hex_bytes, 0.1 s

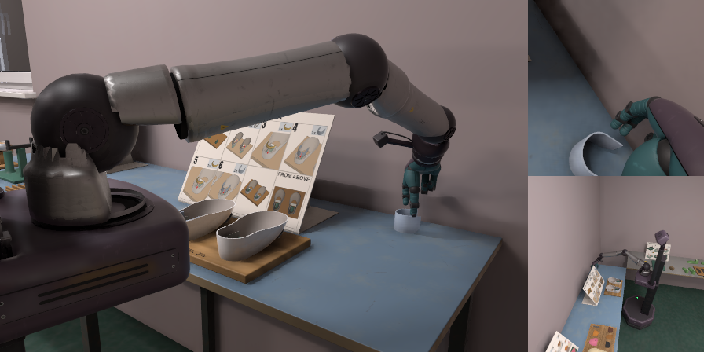R 349 319 983, 0 100 0, 20 0 98, 66, tips 15 6 125, 23 88 126, 7 87 125, -10 40 66, -22 39 60. Base. Camera 1160, 0 24 97, 100 0 0

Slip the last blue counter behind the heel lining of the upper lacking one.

7FD8038098008008005648018228008008008008007F08008008007F38058007F3800800800
